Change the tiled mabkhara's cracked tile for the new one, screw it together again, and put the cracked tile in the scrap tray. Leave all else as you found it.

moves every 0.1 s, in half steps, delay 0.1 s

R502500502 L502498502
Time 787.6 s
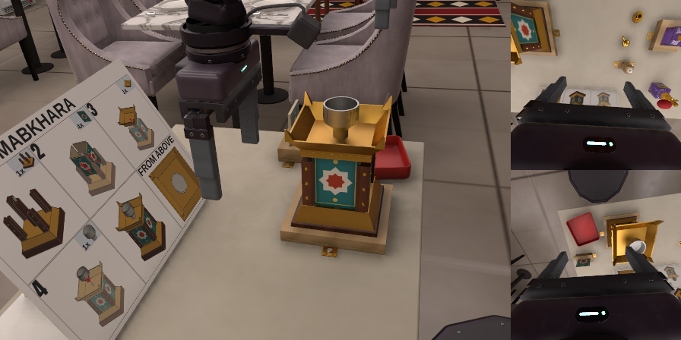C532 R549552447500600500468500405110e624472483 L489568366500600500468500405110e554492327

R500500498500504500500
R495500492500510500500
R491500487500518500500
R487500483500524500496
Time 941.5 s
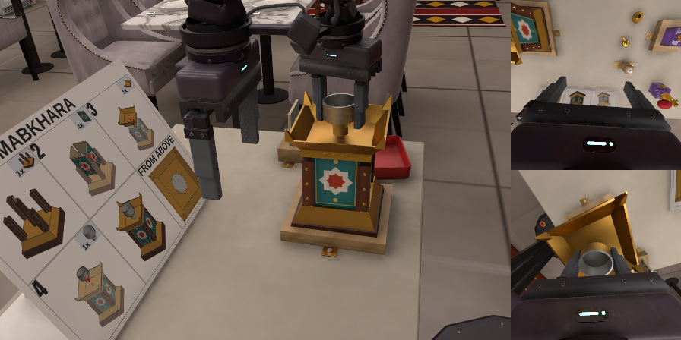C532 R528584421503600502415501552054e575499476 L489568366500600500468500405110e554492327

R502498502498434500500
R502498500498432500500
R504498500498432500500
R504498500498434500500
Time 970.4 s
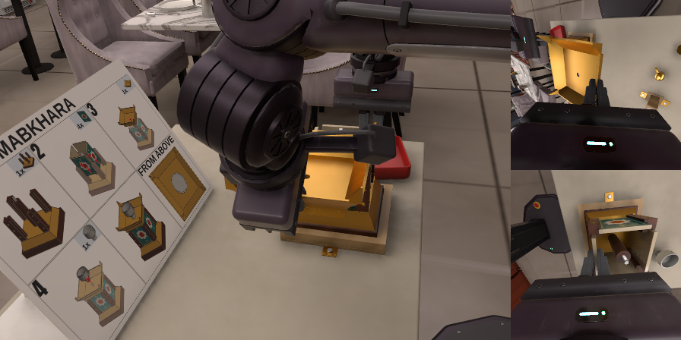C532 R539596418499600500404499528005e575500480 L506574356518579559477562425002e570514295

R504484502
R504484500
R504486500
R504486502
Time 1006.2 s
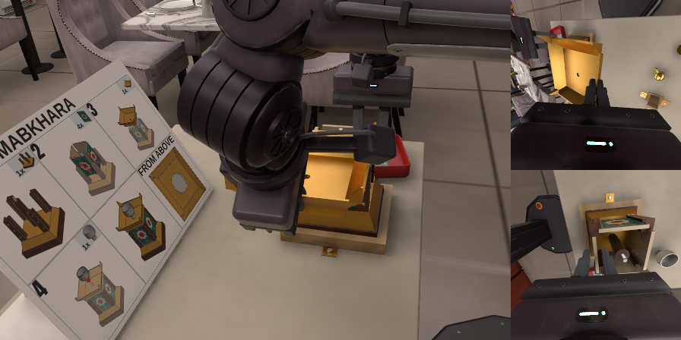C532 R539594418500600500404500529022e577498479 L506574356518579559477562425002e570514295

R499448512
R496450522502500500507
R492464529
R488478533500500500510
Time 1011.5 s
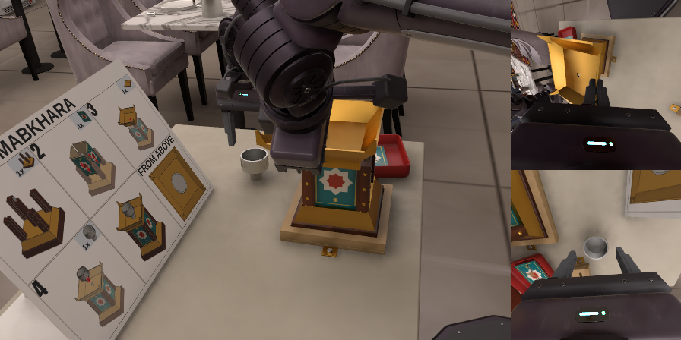C532 R491611457500600501404500528074e563522475 L515574382518579559477562425002e567518294

L517498539
L517496539
L517496539
L515498539
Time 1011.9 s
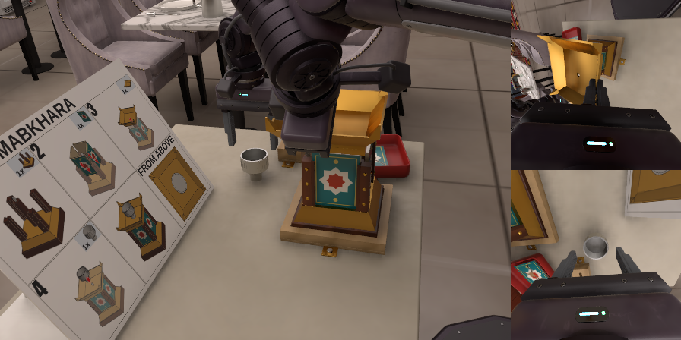C532 R491611457500600501404500528074e563522475 L518574390518579559477562425002e565517296

L517498541
L517500543
L517502545
L519506545
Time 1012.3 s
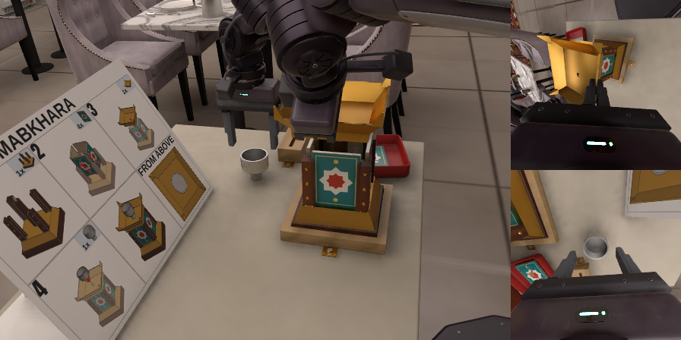C532 R491611457500600501404500528074e563522475 L521575400518579559477562425002e562514300

L517508539
L514510529
L509516519
L507520512
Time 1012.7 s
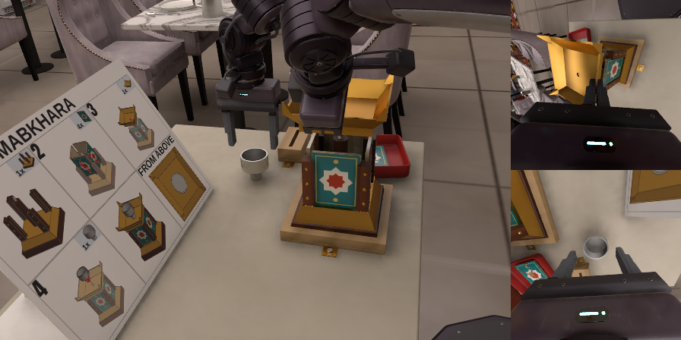C532 R491611457500600501404500528074e563522475 L524577406518579559477562425002e559512302

L504520506
L504516504
hold
hold
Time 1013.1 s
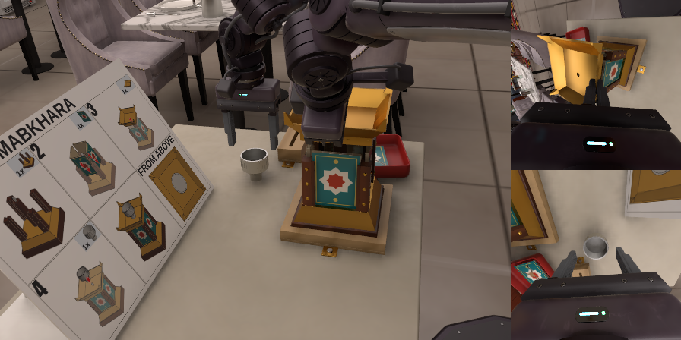C532 R491611456500600501404500528074e563522475 L524582408518579559477562425002e558513303

L502496500
hold
hold
L502500502
L504502502
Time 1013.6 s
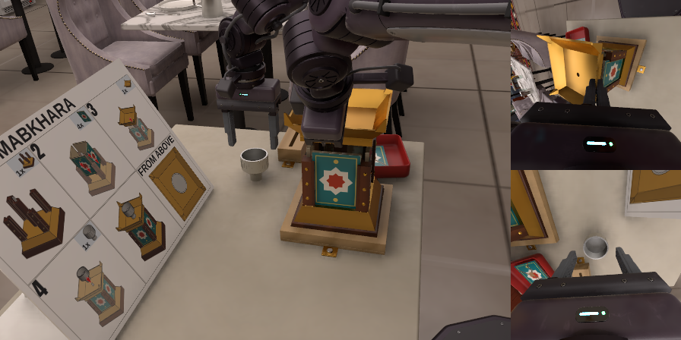C532 R491611457500600501404500528074e563522475 L524582407518579559477562425002e557513303

L504504502
L502504500
L502504500
L502502502
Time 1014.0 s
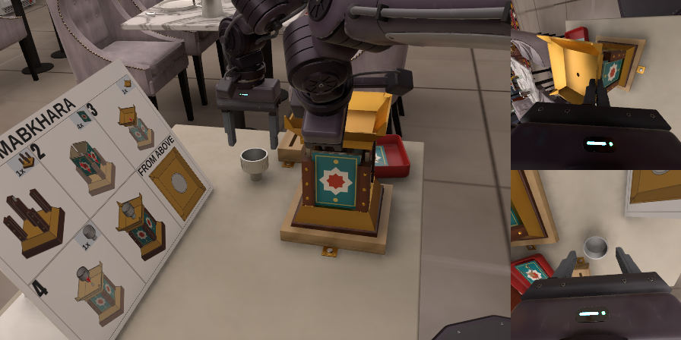C532 R491611457500600500404500528074e563522475 L524583407518579559477562425002e557513303

L504502502
L504504500
L504504500
L502502502
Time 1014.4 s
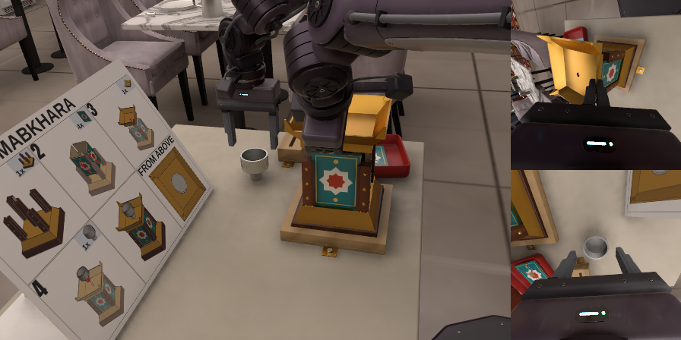C532 R491611457500600501404500528074e563522475 L524585407518579559477562425002e557513303

L502502502
L502502502
L504504500
L504504500
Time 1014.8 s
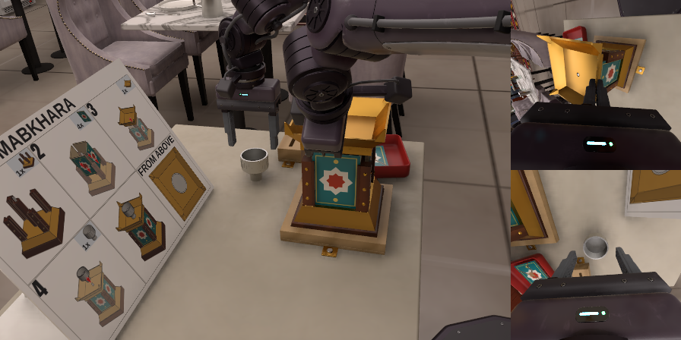C532 R491611457500600500404500528074e563522475 L524586408518579559477562425002e556513304

L502504500
L502502502
L504502502
L504504502
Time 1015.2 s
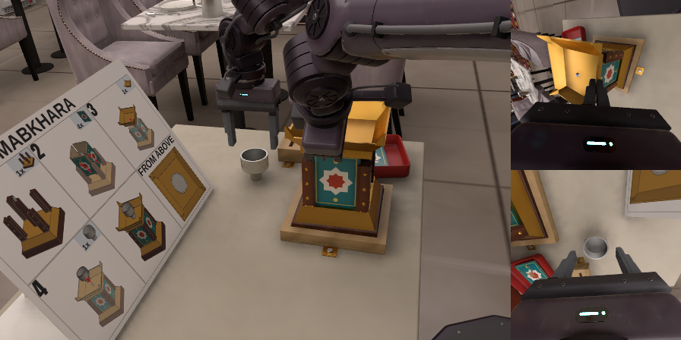C532 R491611457500600500404500528074e563522475 L524587408518579559477562425002e556514304

L502504500
L502504500
L502502500
L504502502
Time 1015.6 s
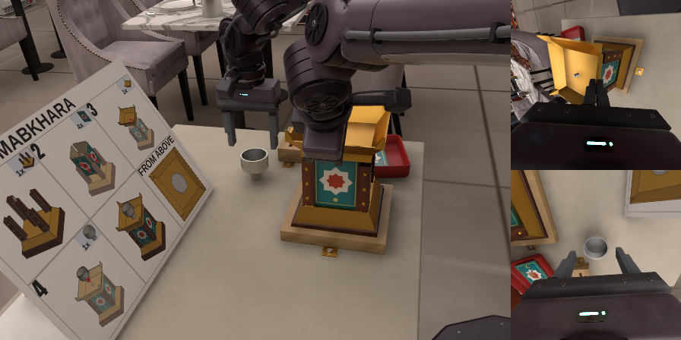C532 R491611457500600501404500528074e563522475 L524589407518578559477562425002e556514304

hold
hold
L502500502498500500520
hold
hold
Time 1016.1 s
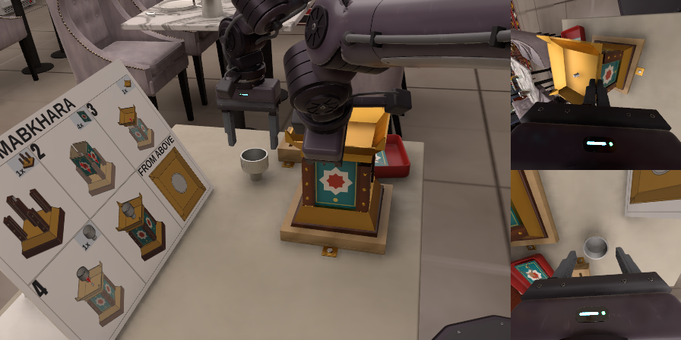C532 R491611456500600501404500528074e563522475 L524589408518578560477562425002e556514304

L502498500
L502488494
L501478488
R504498500 L499470482
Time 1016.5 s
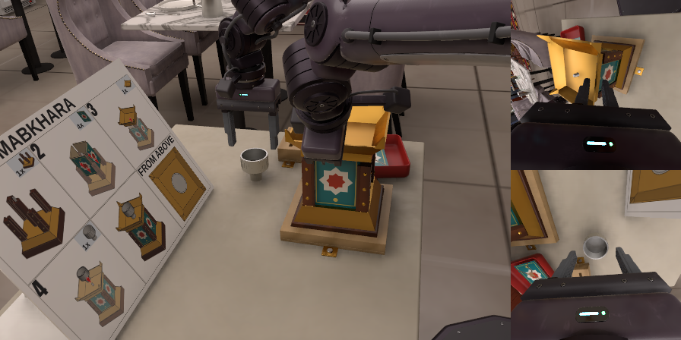C532 R491612457500600500404500528074e563522475 L524588407518578559477562425022e556514303

L494466476500500500504
L492464473
L492466471498500500507
L490470469496500502500
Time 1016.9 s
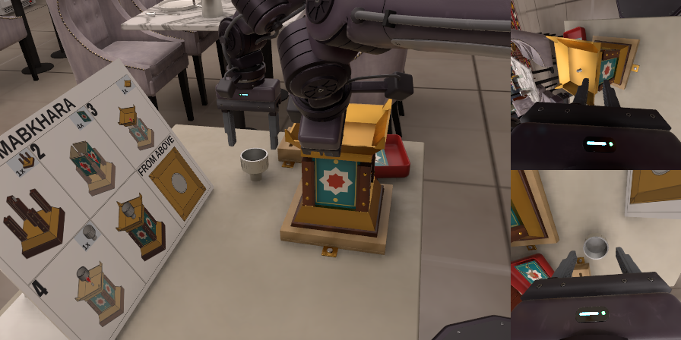C532 R491611456500600501404500528074e563522475 L522580401518578560477562425032e561515299

L487470467494500502510
L485472465492500503500
L483474463490500503510
L483476463490500503500
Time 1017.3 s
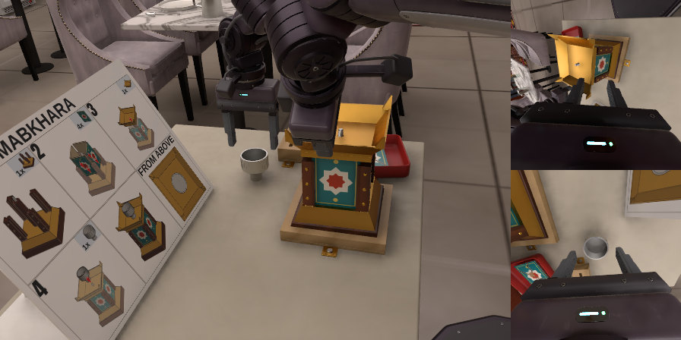C532 R491612456500600500404500528074e563522475 L519574393516581556476558422050e564512299

L483478463490500503511
L485480461490500503500
L485484459490500503510
L485488459490500503500
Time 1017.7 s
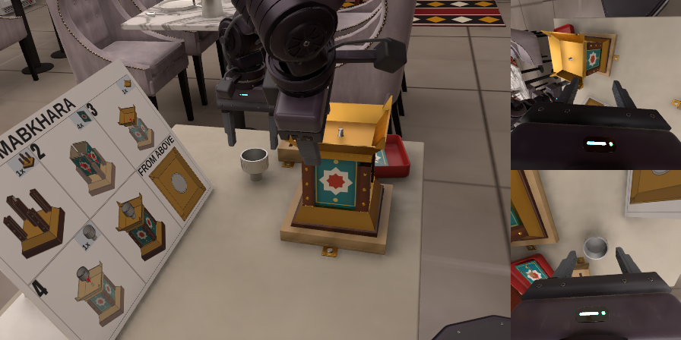C532 R491612456500600500404500528074e563522475 L514570384515585550475552418071e567508300

L485490461492502503511
L485492461492502503500
L485492459492500503511
L485492457492500503500
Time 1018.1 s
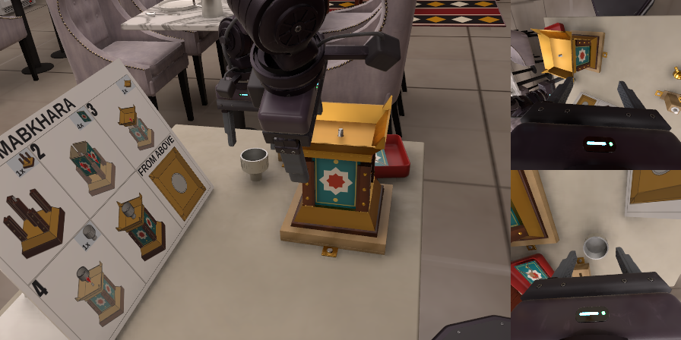C532 R491612456500600500404500528074e563522475 L510568375514588545474547416092e569504302

L485494457492500503509
L487496461494500502500
L489496467494500500505
L492498475
